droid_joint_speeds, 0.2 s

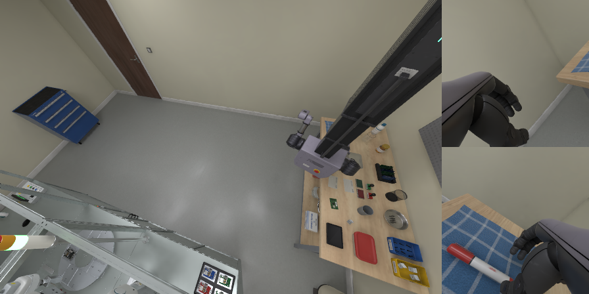R joints 54 -8 62 9 -80 -12, 725 -148 162, -1 9 -100, 94 33 2, 44, tips 15 18 124, 23 77 126, 5 76 125, -11 40 66, -27 37 60. L joints 28 -1 128 -1 -101 0, 543 268 262, 31 0 -95, -95 0 -31, 29, tips 15 -25 125, 22 -69 125, 5 -68 125, -13 -70 122, -33 -69 109. Torso joints 413. Base. Camera -867 179 1594, 35 40 -85, 62 -78 -11

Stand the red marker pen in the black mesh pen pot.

[-0.04, -0.01, -0.27, -0.03, 0.26, -0.04, 0.54, 0.000, 0.000, 0.000, 0.000, 0.000, 0.000, 0.000, 0.000, 0.000, 0.000, 0.000, 0.000, 0.000, 0.000, 0.000, 0.00, 0.00, 0.00, 0.00, 0.00, 0.00, 0.69, 0.000, 0.000, 0.000, 0.000, 0.000, 0.000, 0.000, 0.000, 0.000, 0.000, 0.000, 0.000, 0.000, 0.000, 0.000, 0.000, 0.000, 0.000, 0.00]
